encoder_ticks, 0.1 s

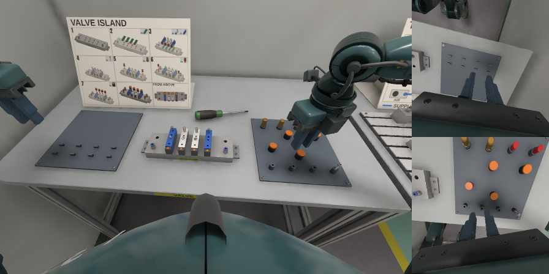R joints 123 55 -124 120 -77 76 43, 386 -235 98, 0 0 -100, 26 -97 0, 19. L joints 104 76 -91 102 -84 101 -158, 415 411 155, 0 0 -100, 7 100 0, 24. Torso joints 359. Base. Head 0 48. Camera 108 0 429, 67 0 -74, 0 -100 0
3447,2675,643,3419,1176,2917,2543,19,3232,2910,1012,3205,1094,3201,255,24,359,0,0,2048,2048,2595

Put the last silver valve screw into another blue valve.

3457,2789,636,3433,1139,2967,2272,19,3232,2910,1012,3206,1094,3201,255,24,359,0,0,2048,2048,2594
